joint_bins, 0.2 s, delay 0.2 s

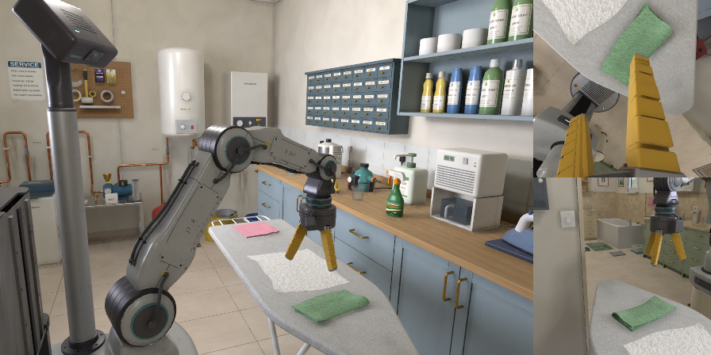R joints -14 27 84 70 -50, 489 110 1043, 0 0 -100, 90 -43 0, 101. Torso joints 465. Camera 45 -656 1432, 36 91 -19, 93 -37 1

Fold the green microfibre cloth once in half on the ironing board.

done
